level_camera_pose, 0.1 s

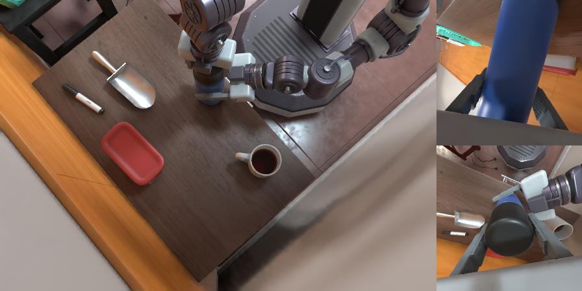R -26 958 322, 0 100 0, 97 0 -23, 72. L -51 1065 324, -94 34 4, -4 0 -100, 72. Camera 1178, 0 99 15, 100 0 0
R493739331500600500597500477072 L487766331406534504496500400072

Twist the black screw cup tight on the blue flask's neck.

R493739331500600500597500474063 L487766331406535502498500400063
